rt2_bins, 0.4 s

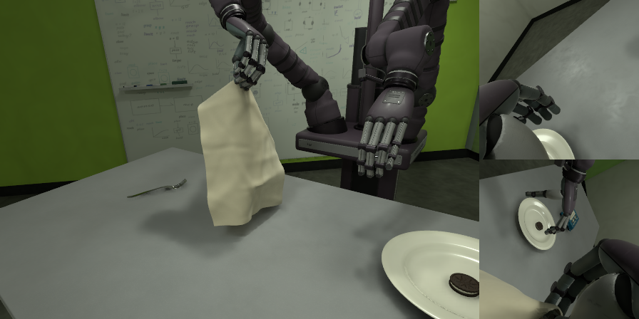R 717 -57 351, 42 2 -91, -11 99 -3, 0, tips 15 37 138, 21 50 141, 4 49 140, -13 43 136, -27 46 121. L 634 236 190, 0 0 -100, -100 0 0, 114, tips 15 24 137, 21 -109 141, 4 -109 141, -13 -110 136, -28 -111 118. Camera 1270 405 432, -70 -62 -36, -64 76 -5

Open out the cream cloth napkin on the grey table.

0 127 67 132 111 127 133 255 128 128 128 128 128 128 128 128 128 128 128 128 128 128 128 128 128 128 128 128 128 0 128 128 128 128 128 128 128 128 128 128 128 128 128 128 128
